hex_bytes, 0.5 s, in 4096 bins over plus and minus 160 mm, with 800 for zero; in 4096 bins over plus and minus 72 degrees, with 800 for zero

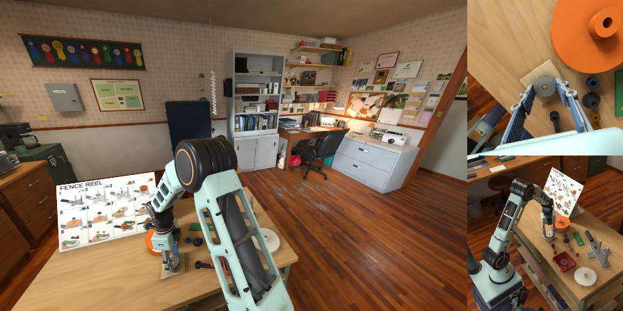R -251 648 423, 0 100 0, 1 0 100, 52. Camera 683, 0 39 92, 100 0 0

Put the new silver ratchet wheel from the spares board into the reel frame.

7FA7EE72B800800800B3F
